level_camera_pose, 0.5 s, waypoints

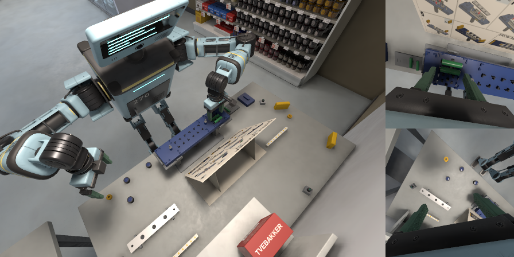R -346 573 196, 0 100 1, -2 -1 100, 110. L 67 700 554, 1 100 0, -77 1 -64, 66. Base. Camera 887, -6 83 56, 100 7 0
R414643299500600501498499600110 L517675389501600500423501436066 B500500500

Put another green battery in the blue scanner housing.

R413643299 L530673417501600500490500400066
